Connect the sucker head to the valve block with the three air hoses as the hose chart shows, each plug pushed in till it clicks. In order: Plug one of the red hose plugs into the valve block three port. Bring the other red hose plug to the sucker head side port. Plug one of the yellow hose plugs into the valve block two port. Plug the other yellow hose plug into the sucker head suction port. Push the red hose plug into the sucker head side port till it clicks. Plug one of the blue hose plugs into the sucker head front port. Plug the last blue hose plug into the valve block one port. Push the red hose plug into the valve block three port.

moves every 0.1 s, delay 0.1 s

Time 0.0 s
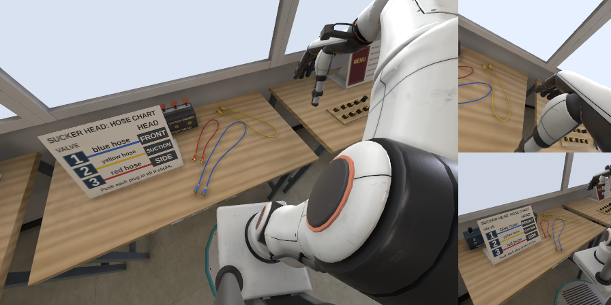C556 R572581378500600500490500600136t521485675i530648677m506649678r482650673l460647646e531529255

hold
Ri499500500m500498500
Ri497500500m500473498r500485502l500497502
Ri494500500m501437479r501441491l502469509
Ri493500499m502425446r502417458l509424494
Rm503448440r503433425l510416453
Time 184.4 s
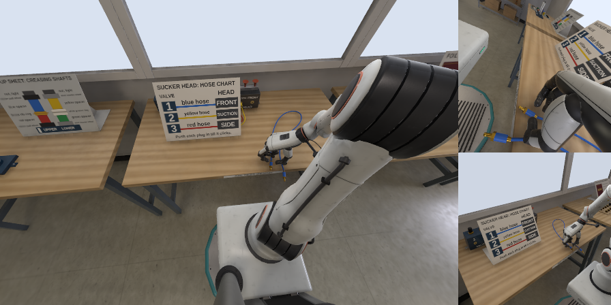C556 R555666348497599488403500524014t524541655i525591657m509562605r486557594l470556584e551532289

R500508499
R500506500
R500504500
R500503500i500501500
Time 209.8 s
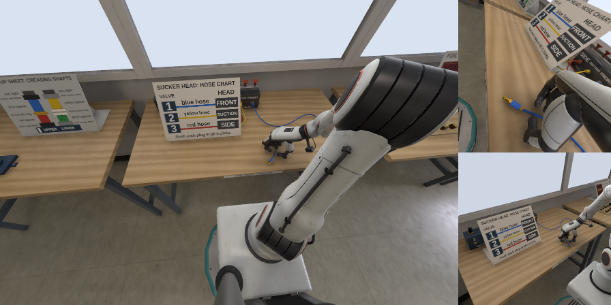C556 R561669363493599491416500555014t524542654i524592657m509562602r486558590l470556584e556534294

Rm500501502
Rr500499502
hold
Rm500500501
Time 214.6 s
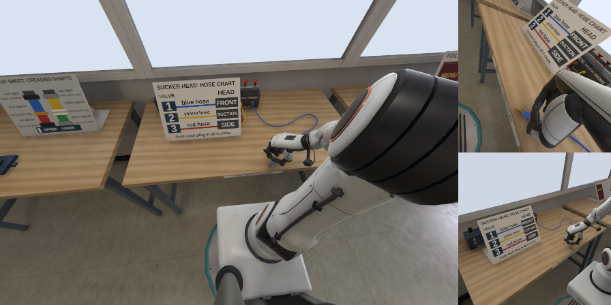C556 R557661348494600494424500565000t525557652i527573653m509561599r486557589l470556580e544528274

Rt500502502
R500500500t500501500i500499500
Rt502508496i502491495m499500497r499501497l500500498
Rt502511494i503489493r500500497
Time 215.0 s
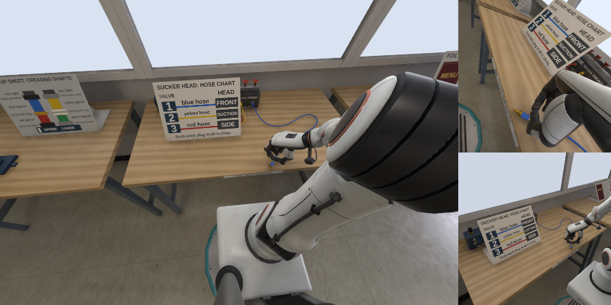C556 R557660348494600494424500565000t524557655i526575657m509562605r486557594l470556584e542528273

Rt501504496i501496496l500500498
Rt500493500i498509500m500500501r500500501l501500501
Rt500484503i498515501m500500503r500500503l501500502
Rt499484504i497516502
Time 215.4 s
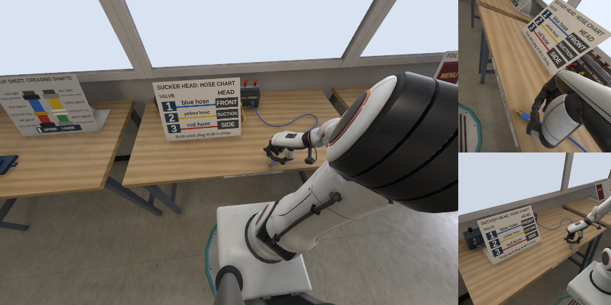C556 R557660348494600494424500565000t525554653i527578655m509562603r486557592l470556583e542528273

Rt500491501i498510501
Rt500497499
hold
hold
hold
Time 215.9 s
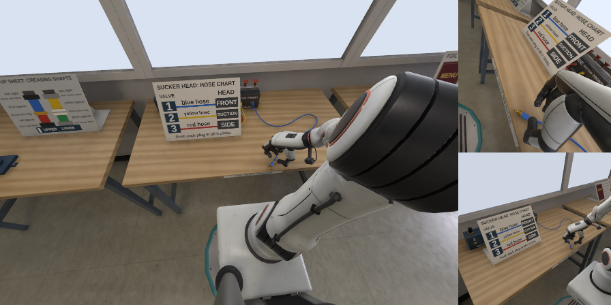C556 R557660348494600494424500565014t524541655i525592657m509562605r486557594l470556584e542528273

hold
R500501499
R500504498500499500500
R500508498
R500512498500499500500
R501514498
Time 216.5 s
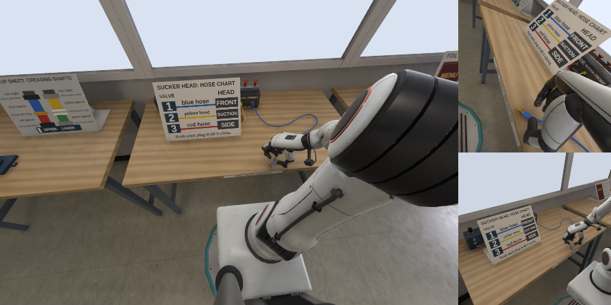C556 R557662348494600493423500564014t524541655i525592657m509562605r486557594l470556584e543528274

R500515499
R500513500
R500512500
R500509500
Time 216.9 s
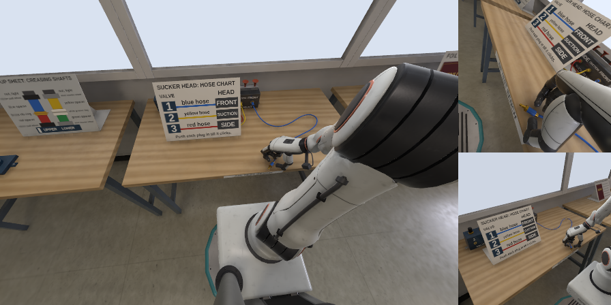C556 R557668347494600493423500564014t524541655i525592657m509562605r486557594l470556584e547529278

R500506499
R500503499
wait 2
R499504499t500507500i500495500
R499505498
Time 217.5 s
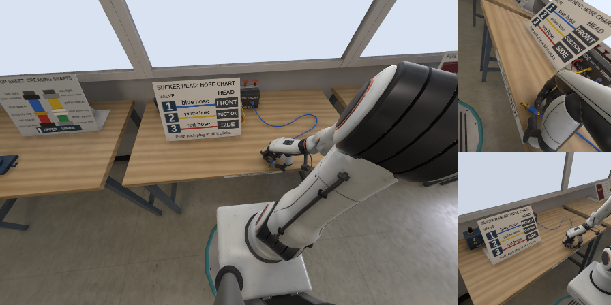C556 R557670347494600494423500564014t524541654i525592656m509562605r486557594l470556584e548530280

R499505498
Rt500501501i500496501
hold
Rt500500501i500497501
